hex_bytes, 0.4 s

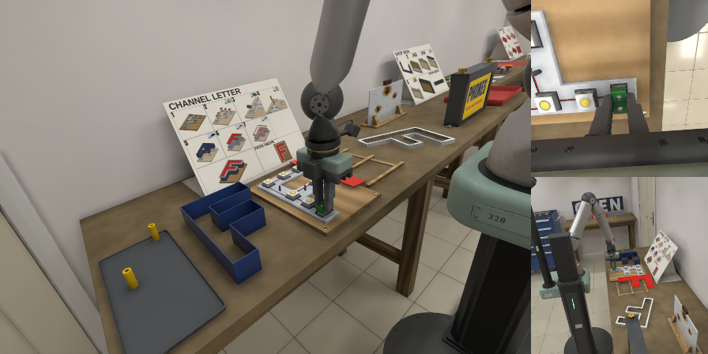R 91 322 491, 0 100 1, 62 1 -78, 17. Camera 1148, -6 44 89, 99 12 0

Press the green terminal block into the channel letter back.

806803837800800800FFF
